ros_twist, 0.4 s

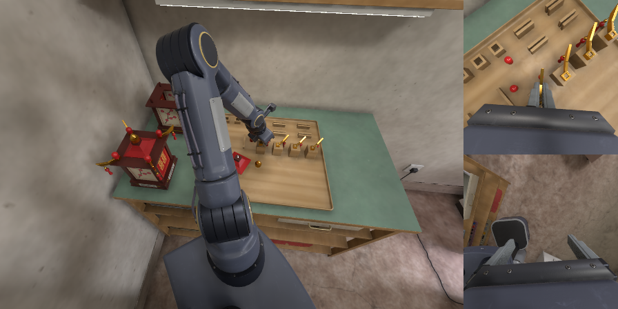R 342 -463 347, 0 0 -100, 0 -100 0, 110. L 379 469 72, 44 7 -90, 17 -99 0, 5. Base. Head 62 55. Camera 6 64 723, 27 51 -82, 88 -47 0

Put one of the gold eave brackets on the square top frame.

right_twist: {linear: {x: 0.000, y: 0.000, z: 0.000}, angular: {x: 0.00, y: 0.00, z: 0.00}}
right_gripper: {position: 0.110}
left_twist: {linear: {x: -0.002, y: 0.003, z: 0.055}, angular: {x: 0.00, y: 0.00, z: 0.00}}
left_gripper: {position: 0.000}
cmd_vel: {linear: {x: 0.000, y: 0.000}, angular: {z: 0.000}}
head: {pan: 0.00, tilt: 0.00}
